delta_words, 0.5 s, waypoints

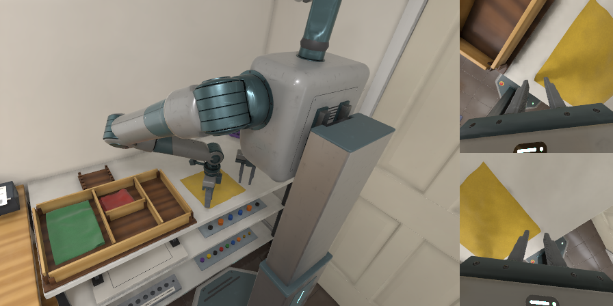R 174 803 957, -1 100 0, 99 1 -13, 38. L 4 818 811, 0 100 0, 12 0 99, 39. Base. Camera 855, 7 56 83, 99 -12 0

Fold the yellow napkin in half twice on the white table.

R right 2 down 45 near 4 ccw 2 tipleft 2 open 3 L right 2 down 34 near 2 tipaway 1 ccw 2 close 3 B500500500
